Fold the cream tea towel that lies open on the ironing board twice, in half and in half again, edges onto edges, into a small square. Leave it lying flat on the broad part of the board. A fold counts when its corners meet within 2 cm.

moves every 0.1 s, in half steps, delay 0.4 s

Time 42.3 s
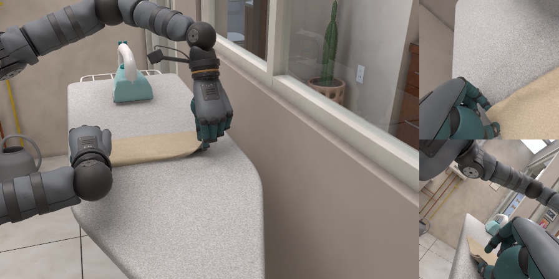C525 R433599439480572567480430569011t515529624i515566626m506543573r490541563l479540557e391581367 L493598458492596526473473592010t515471624i515435625m507456570r490460564l478460556e439533505

Ll501501502
R496498498496500498500 L497498500499500498500m500500502l501500501
R497498497492500496500 L497500497497500500500l500501501
R499500496488500497500 L498500494496500498500
R498500494483500495500 L498500494495500497500
R498498494483500495500 L498500494493500498500
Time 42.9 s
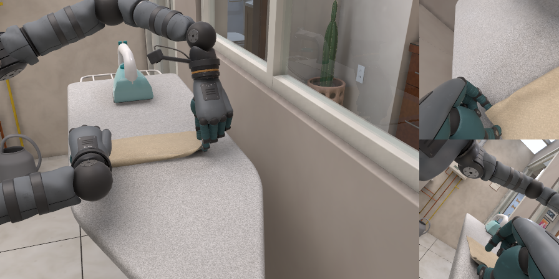C525 R433599439480572567480430569013t515527624i515567626m506544574r490540566l479539559e391581367 L493598458492596526473473592013t515473625i515433625m507456573r490460566l479460558e439533505

R498498494483500495500 L498500494494500499500
R497500497483500495500 L498500494496500498500
R497500497482500494500 L498500494495500497500
R498498494482500494500 L498500494493500498500
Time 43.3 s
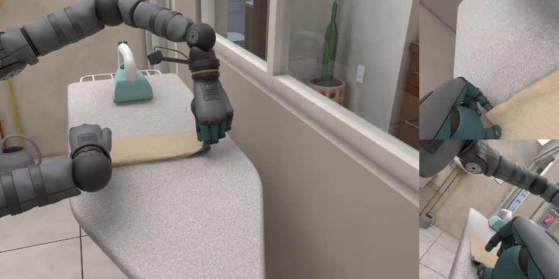C525 R433599438482578560478437575013t515527624i515567626m506544574r490540566l479539559e391578365 L493599457494597523472477593013t515473625i515433625m507456574r490460566l478461559e439534506

R498498494483500495500 L498500494494500499500
R498500494483500495500e508472501 L498500494496500498500
R496500495485500494500 L498500494495500497500
R497498497485500494500 L498500494493500498500
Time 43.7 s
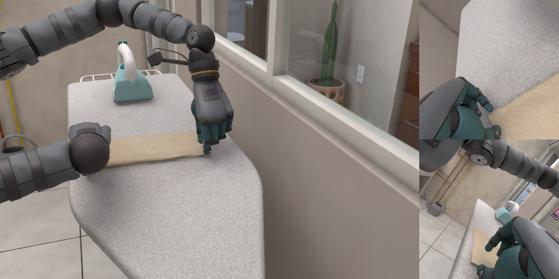C525 R434600437485586549476449582013t515527624i515567626m506544574r490540566l479539559e392574364 L494599455495598518472481594013t515473625i515433625m507456574r490460566l478461559e438535507

R499500496483500495500 L498500494494500499500
R499500496482500494500 L498500494494500499500
R496498495482500494500 L498500494493500498500
R496498495483500495500 L498498494
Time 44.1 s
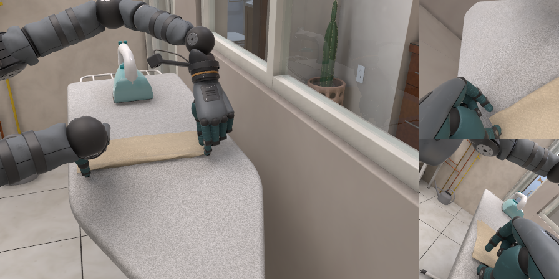C525 R434600435489592538474461588013t515527624i515567626m506544574r490540566l479539559e393568363 L494599454496599514472485595013t515473625i515433625m507456574r490460566l478461559e438536508

R497496497483500495500 L499494496496500498500
R497488497486500496500 L498488494496500498500
R497478497489500496500 L496478495496500498500
R497464497 L496462495
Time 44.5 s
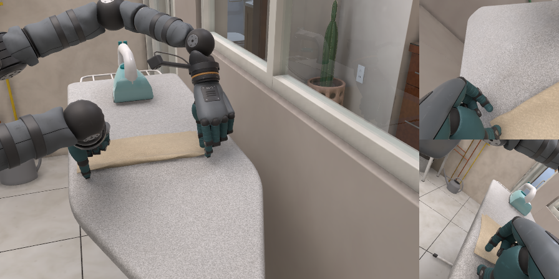C525 R434600434492596527473472592013t515527624i515567626m506544574r490540566l479539559e394563364 L494600453497599510472490595013t515473625i515433625m507456574r490460566l478461559e438537509

R496454498 L496454498
R496458498 L497456500
R497466500 L497466500
R497476500e502480506 L497474500
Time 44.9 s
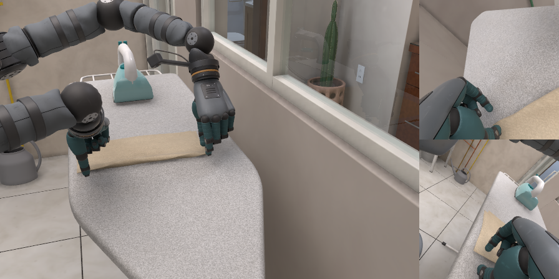C525 R435598433496599515472485595013t515527624i515567626m506544574r490540566l479539559e395558364 L495597451498600506472494596013t515473625i515433625m507456574r490460566l478461559e438537509

R497484500e501486504 L496482501
R497490500
L496496498
hold
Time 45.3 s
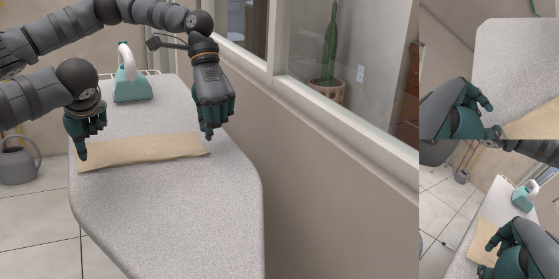C525 R435589433496599514472485595013t515527624i515567626m506544574r490540566l479539559e395554365 L495588451499600506472494596013t515473625i515433625m507456574r490460566l478461559e437534509

hold
hold
hold
hold
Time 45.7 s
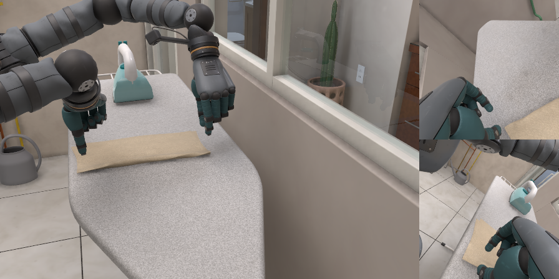C525 R435587433496599514472485595013t515527624i515567626m506544574r490540566l479539559e395552365 L495586451498600506472494596013t515473625i515433625m507456574r490460566l478461559e437534509

L497502500
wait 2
L493496501
R494500505 L480494511500502500500t500506500i500494500
R490500513 L468492518500506500500t500511500i500490500
R487500518501500502500 L471494515497518500500
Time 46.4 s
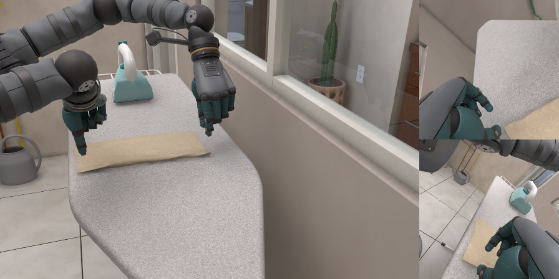C525 R435587433496599514472485595013t515527624i515567626m506544574r490540566l479539559e395552365 L495587451498600506472494596013t515473625i515433625m507456574r490460566l478461559e437534509

R485502523 L479498512498528501500
R484502525503500500500 L480500511500532500500
R484502525 L478500510500534500500
R484500525 L476498512498534501500
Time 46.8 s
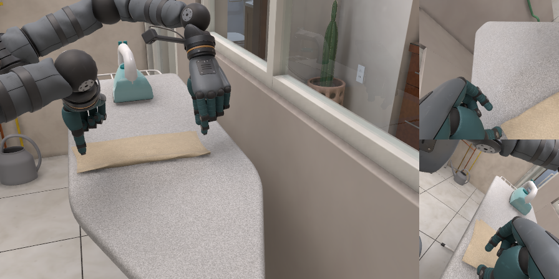C525 R434587434496599514472485595013t515527624i515567626m506544574r490540566l479539559e396552365 L492586453498600506474494596020t515477625i515428625m507456574r490460566l478461559e435534512

R484502525503500500500 L473500514498534501500
R484502525 L470500517498534501500
R484502525 L468502518498534501500
R484502525 L468502518498534501500
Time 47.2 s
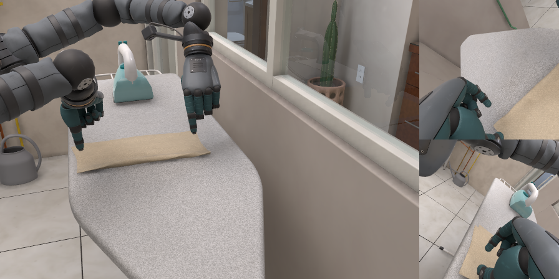C525 R431587440495599516472484595013t515527624i515567626m506544574r490540566l479539559e396553367 L488586456500600505498495600029t515483625i515423625m507456574r490460566l478461559e435536513

R484502525503500500500 L467500519501534502500
R484502525e504498512 L467500519501534502500
R484502525503500500500 L468500518498534501500e502504499
R484500525 L470500517498534501500
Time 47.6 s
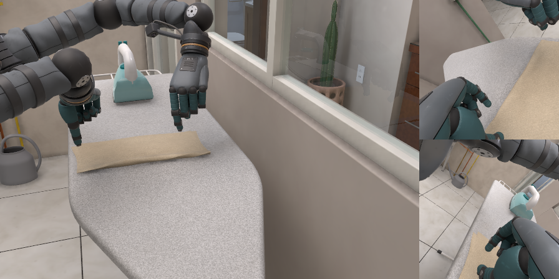C525 R429588446495598517472483594013t515527624i515567626m506544574r490540566l479539559e397553368 L482586460500600504524496597029t515483625i515423625m507456574r490460566l478461559e435538514

R484502525503500500500 L470500517500534500500
R484506525 L470504517500534500500
R484504525503500500500 L473502514498534501500
R486506524 L474502513498534501500e505494491
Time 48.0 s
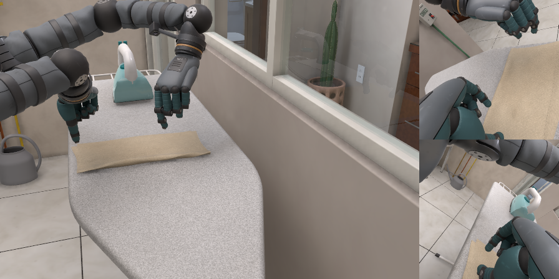C525 R426589452494598518472481594013t515527624i515567626m506544574r490540566l479539559e398553370 L475586464500600503549497587029t515483625i515423625m507456574r490460566l478461559e434539515

R486506524 L474502513500534500500e505492491
R483508524 L468506518500534500500e499492498
R483510524 L460510524498534501500e492494509
R486510524 L453514528498534501500
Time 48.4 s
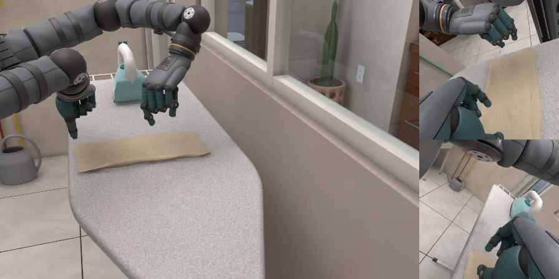C525 R423589458494598520472479594013t515527624i515567626m506544574r490540566l479539559e399553373 L470587468501600502570498571029t515483625i515423625m507456574r490460566l478461559e434539516

R486510524 L451518529501532502500
R488508520 L460516524501528502500
R490508513 L470512517498522501500e494494505
R493506508 L478510510498516501500e494490502
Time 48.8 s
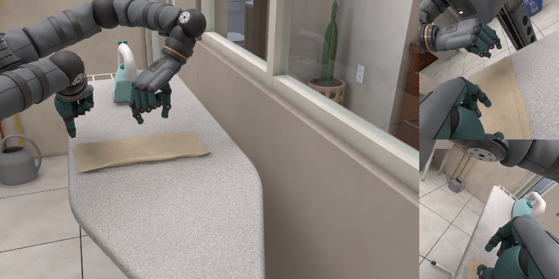C525 R421591463494598520472479594013t515527624i515567626m506544574r490540566l479539559e400554375 L464588471501600501585499553029t515483625i515423625m507456574r490460566l478461559e433537517

R494504505 L485506507500510500500e498500501
R495502504 L491502505500506500500e503506500
L496500501
hold
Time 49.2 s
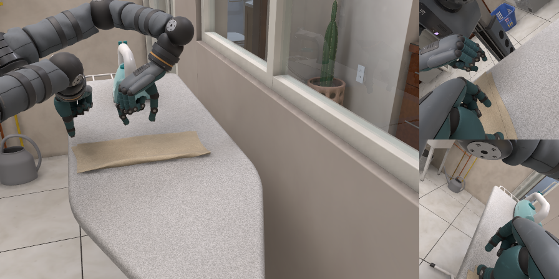C525 R418593468494598520472479594013t515527624i515567626m506544574r490540566l479539559e401554378 L455592477500600500595500530029t515483625i515423625m507456574r490460566l478461559e430538522

hold
R496510498 L497514497502498499500
R496522498 L497528497
R497526497 L497532497502498499500
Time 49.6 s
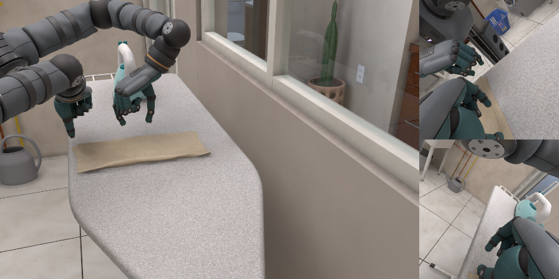C525 R418594469494598520472479594013t515527624i515567626m506544574r490540566l479539559e401554379 L453593478500600500597500525029t515483625i515423625m507456574r490460566l478461559e430539522

R497524497 L497530500
R496520498 L497524500
R497512500 L497516500
R497506500
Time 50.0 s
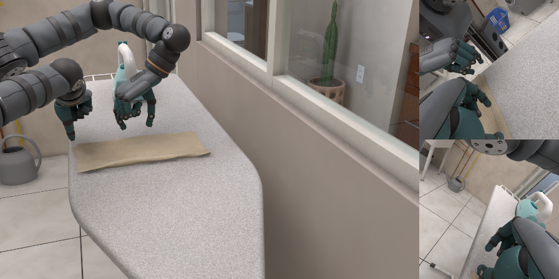C525 R418597469494598520472479594013t515527624i515567626m506544574r490540566l479539559e401556379 L453597478501600500597499526029t515483625i515423625m507456574r490460566l478461559e430539522

hold
Li499499500
hold
Li499498500
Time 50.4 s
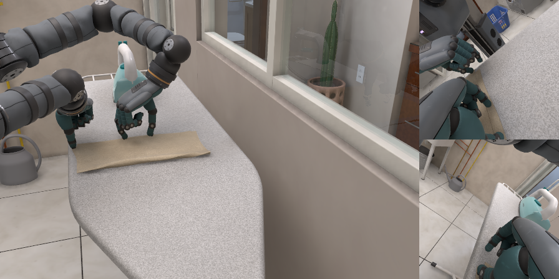C525 R418601469494598520472479594013t515527624i515567626m506544574r490540566l479539559e401559379 L453602478501600501596499526029t515484625i515424625m507456574r490460566l478461559e431540522

R497502503
R497502505t501500500
R496502508
R496502511
R496502514 Li500498501
R494502512 Lt501500499
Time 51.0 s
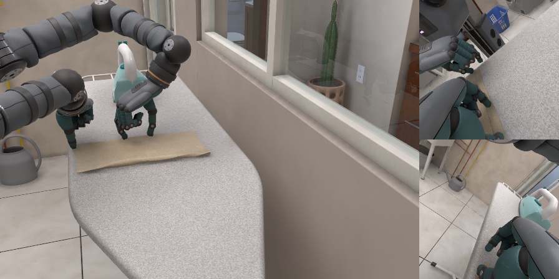C525 R418601469494598520472479594013t515527624i515567626m506544574r490540566l479539559e401559379 L453602478500600501597499526029t515484625i515423625m507456574r490460566l478461559e431541522

R496502508t500501500
R496500508
R497496505 Li500497500
R497490503t499501500 Lt499500501i499497500
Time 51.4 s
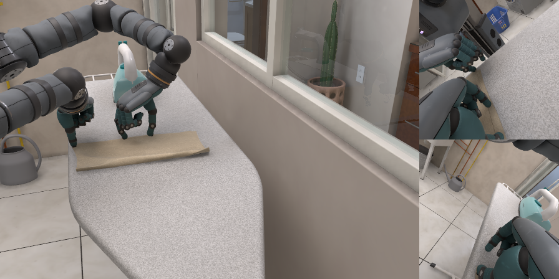C525 R417601472494598520472479594014t516527624i515567626m506544574r490540566l479539559e402559381 L453602478500600501597499526029t515484625i515424625m507456574r490460566l478461559e431541522

R497478497
R498468494 Li499497500
R497466487
R498466481
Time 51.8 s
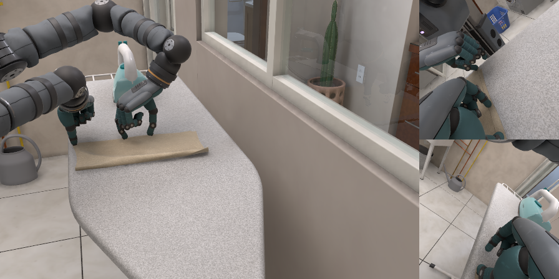C525 R417601473494598520472479594013t516527624i515567626m506544574r490540566l479539559e402559382 L453602478500600500596500526029t516484624i515423626m507456574r490460566l478461559e431541522

R499478486 Li499496500
hold
hold
hold
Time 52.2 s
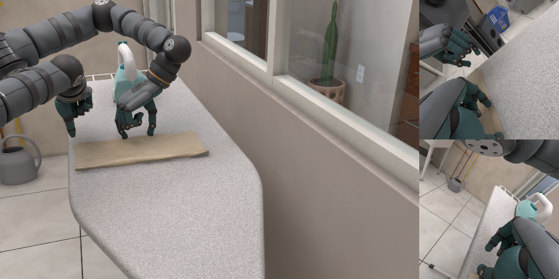C525 R417594471494598520472479594013t515528624i515567626m506544574r490540566l479539559e402556381 L453602478500600500596500526029t515484625i515423625m507456574r490460566l478461559e431540522

R504498492498510501500t500495500i500504500e498488494
R511496481498520501500t500489500i500510500e493480482 Li500497501
R516496472500526503500t500489500i500511500 Lt500501499
R522494467498532504500
R525492464497536505500 Li500496500
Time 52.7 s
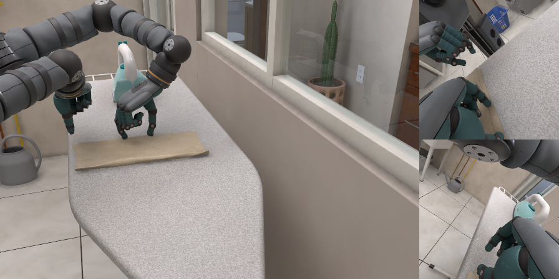C525 R417592470494598520472479594013t515528624i515567626m506544574r490540566l479539559e402555380 L453602478501600501596499526029t515483625i515423625m507456574r490460566l478461559e431540522

R525494464497536505500
R525494467497536505500 Lt500500501i499496500
R523494468497536505500
R525496470497536505500e485464484
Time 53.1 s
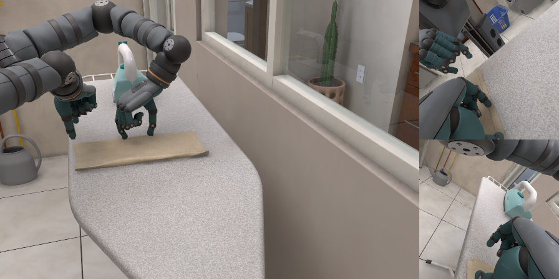C525 R422591465495598520492480598028t515517624i515577626m506544574r490540566l479539559e399550373 L453602478500600501596499526029t515484624i515423626m507456574r490460566l478461559e431541522

R527496473497536505500e486462488
R527498476498536504500e488462497
R525498477498536504500
R528498480495536504500
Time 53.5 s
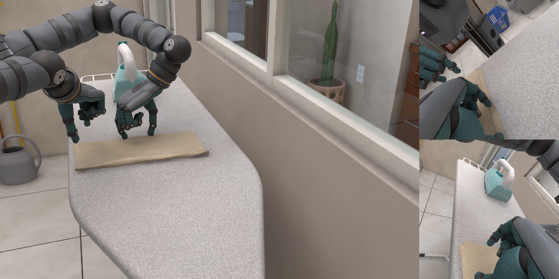C525 R427590458496598518517482597030t515516624i515578626m506544574r490540566l479539559e395545367 L453602478500600501597499526030t515484624i515423625m507456574r490460566l478461559e431541522

R530498483497536505500 Lt500499499
R532500485497536505500
R534502485497536505500
R535502490497536505500
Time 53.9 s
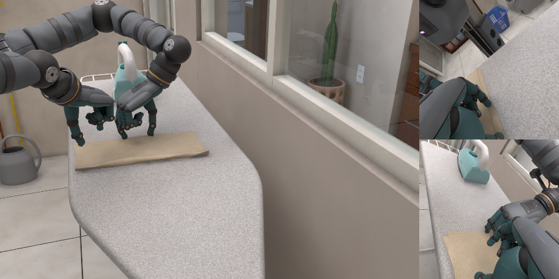C525 R435590452497598517547486587030t515516624i515578626m506544574r490540566l479539559e392535365 L453602478500600501597499526030t515484625i515423625m507456574r490460566l478461559e431541522

R537502491497536505500
R536502494497536503500
R536504500497536503500e513496536
R537504501497536505500e523518528
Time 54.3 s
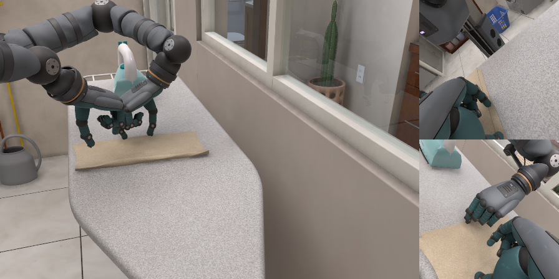C525 R442590448497599515570491571030t515516624i515578626m506544574r490540566l479539559e390527370 L453602478500600501597499526029t515483624i515423625m507456574r490460566l478461559e431541522

R537506501497534505500e523524528
R531504503498530504500e520524525
R524504504500524503500e518522522
R517502502498518501500e513518516
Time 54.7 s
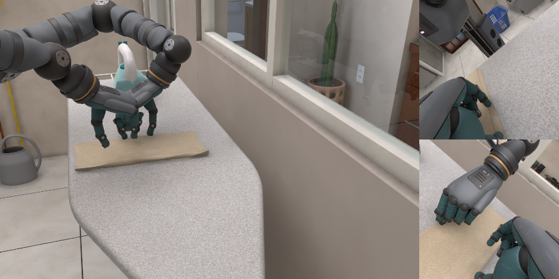C525 R451591447498599513587495550030t515516624i515578626m506544574r490540566l479539559e391522378 L453602478500600500596499526029t515483624i515423625m507456574r490460566l478461559e431541522

R510502500497512500500e510516512
R503500500
hold
hold
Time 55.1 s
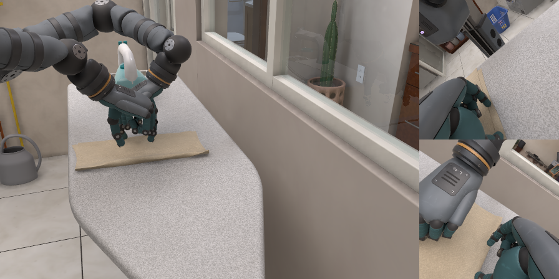C525 R459592448497599512596500529030t515516624i515578626m506544574r490540566l479539559e396527384 L453602478500600500597500526029t515483624i515423625m507456574r490460566l478461559e431541522

R497514500e507520497 L496498498
R497528500e514536492 L496492498
R497532500501498502500e514540492 L494492499t500501501i500498500
R496528501e512538493 L493494501i500502500
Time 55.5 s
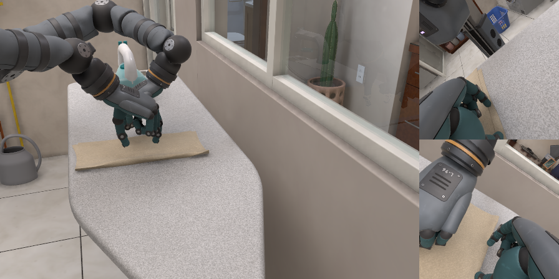C525 R461592448497599511597500523030t515516624i515578626m506544574r490540566l479539559e397529385 L453602478500600500597500526029t515483624i515423625m507456574r490460566l478461559e431541522

R494524499e509532495 L494500499
R494518499e507526497 L496504498i500503500
R497512500e506522498 L497506500
R499508498e506520501 L497506500
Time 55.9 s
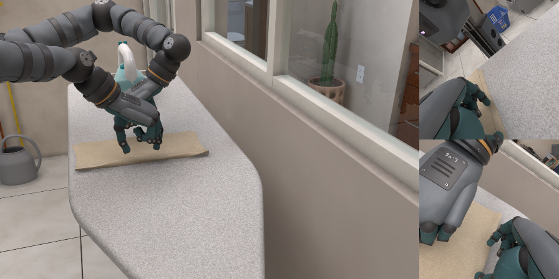C525 R461597448496599512597501524030t515516624i515578626m506544574r490540566l479539559e399534383 L453601478501600501596499526031t515483624i514419626m507456574r490460566l478461559e430540522

L497504500
R497502500 Li501501500
R497502500
Ri499500499
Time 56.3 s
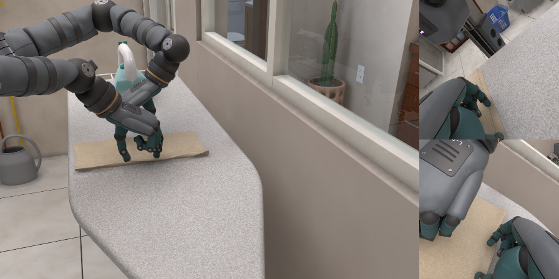C525 R461601448496599512597501524030t515516624i515578626m506544574r490540566l479539559e400539382 L453602478501600501596499526030t515484625i515422626m507456574r490460566l478461559e430541522

Rt500504500i499496500 Lt500497500i500503500
Rt500510500i500491500 Lt500491500i500509500
R497504500t500513500i500488500e503512500 Lt500488500i500512500
Rt500512500i500487500e504518499 Lt500487500i500513500
Rt501513497i502483496m500500499r500500499l500500499 Lt501492498i502510498
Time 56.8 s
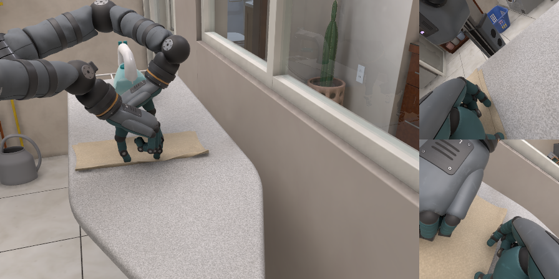C525 R461602448497599512597500524030t515516624i515578625m506544574r490540566l479539559e400541382 L453602478500600500596499527030t515484625i515422625m507456574r490460566l478461559e430541522

Rt503528490i505469489m500500497r500500497l501500498 Lt502477492i504525492m500500497r500500498l501500498
Rt504535484i507463482l501500497 Lt504465485i507537484r500500497
Rt503525489i505477489m500500497r500500497 Lt504466484i506533484m500500497l501499497
Rt502521491i503481491m500500497r500500497l501500497 Lt503475488i505523488m500500497r500500497
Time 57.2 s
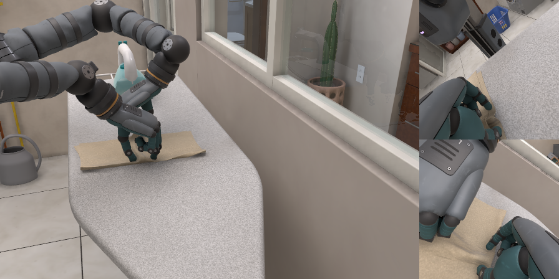C525 R461602448497599512597500524013t515528625i514569626m506544574r490540566l479539559e401542381 L453602478500600500596500526015t515473625i514430626m507456574r490460566l478461559e430541522

Rt502517493i503484493m500500497 Lt503478490i504521490m500500497r500500497l501500498
Rt501513495i502488495m500500497r500500497l500500498 Lt502482493i503518493m500500497l500500498
Rt499508498i499492498m500500497r500500497l500500498 Lt501487495i502513495m500500497r500500497l500500498
Rt498504499i498496499m500500497l500500498 Lt500492497i501509497m500500497l500500498
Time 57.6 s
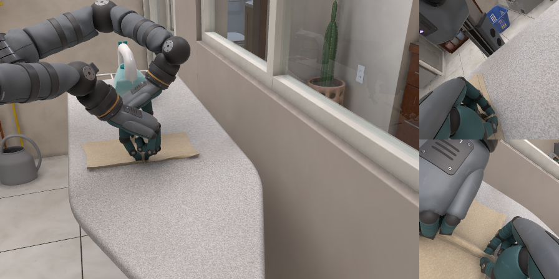C525 R461603448496599512597501524000t516539622i517554622m506544571r490540562l479539556e401543381 L453603478501600501596499526000t516460621i517445622m507456571r490460563l479460557e430541522

Rt499502500i499498500m500500497r500501497l500501498 Lt499495499i499506499m500500497r500499497l500499498
Rt500501500i500499500m500500497 Lt500498500i500503500m500500497l500499498
Rm500500499r499502500l500502500
Rt500506498i501494498 Lt500490497i501508497m500499499r499499499l500499499
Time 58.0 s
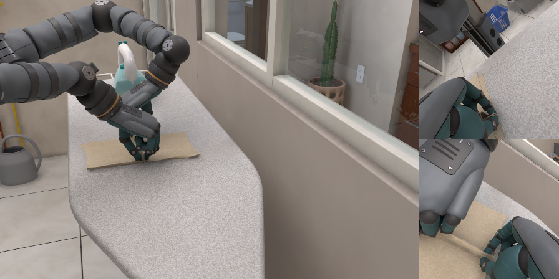C525 R461602448496599512597501524000t516539622i517554623m507544567r491540559l479539554e401542381 L453602478501600501596499527000t517460622i518445623m507456567r490460560l479460554e430541522

Rt501511496i502489496r499501500l500501500 Lt501487496i502511496m500499499l500499499
Rt501512496m500501499r500501499 Lr499499499
Rr500501498l500500499 Li502512495r500499499
Ri502489496 Lt501487495m500500499
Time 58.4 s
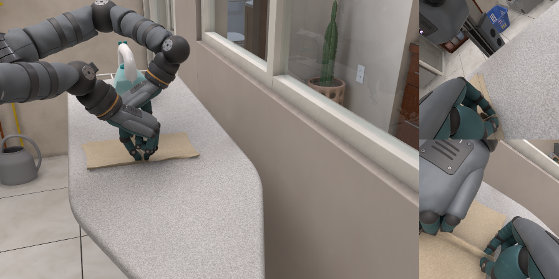C525 R461602448496599512597501524000t516538623i517554624m507544564r490542558l479541552e401542381 L453602478501600501596499527000t516461623i517446624m507456564r490459558l479459552e430541522

Rt501512496m500500499l500501499 Lr500499499
hold
R496500498i502488495
R496492498t501513495 L497492500
R497482500e501504502 L497482500
R497470500499500498500e502508499 L496472498
R496466498e503508500 L494464499
R494468499497500500500e503506503 L494466499
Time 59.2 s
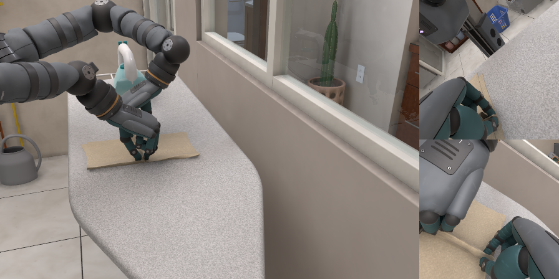C525 R461602448496599512597501524000t516539623i517554624m507545563r490543556l478542551e401542381 L453602478501600501596499526000t516460623i517446624m507455563r490457556l478458551e430541522

R496474501e502504506 L497474500
R498482501 L499482498
R499486498 L497488500
L497492500
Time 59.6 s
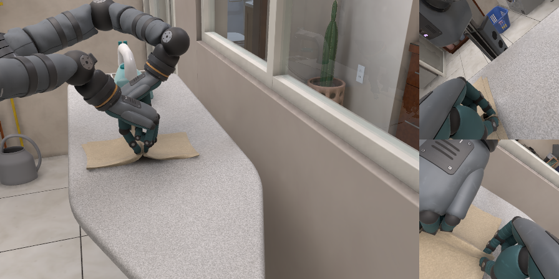C525 R461597448497599511597500524000t516539623i518554624m507545563r490543556l478542551e400543380 L453597478501600501596499527000t516460623i517446624m507455563r490457556l478458551e430539523

hold
hold
hold
R504484499499500493500 L506484498500500497500
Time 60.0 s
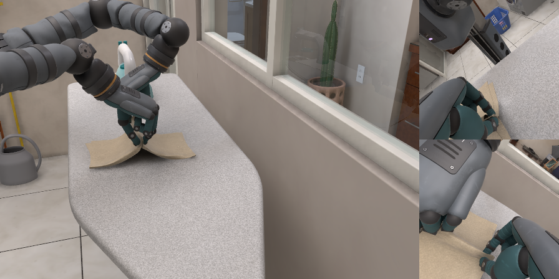C525 R461593448497599510597501524000t516539623i518554624m507545563r490543556l478542551e400543381 L453592478501600501596499526000t516460623i517446624m507455563r490457556l478458551e429538523

R515468496499500486500 L515468496501500492500
R522452492498502478500 L522452492503500488500
R529442492497502474500 L529442492505500483500
R532442492499500473500 L534442491503500482500
